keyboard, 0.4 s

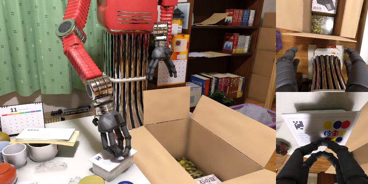R -45 442 670, 34 91 -26, 60 0 80, 0, tips 18 -5 145, 18 4 146, -18 5 146, -18 -5 146. L 130 285 1138, 6 99 -12, -89 0 -46, 126, tips 18 74 147, 18 -74 147, -18 -74 147, -18 74 147. Camera 886, 1 31 95, 100 -3 0

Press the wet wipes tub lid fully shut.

R> d1 f5
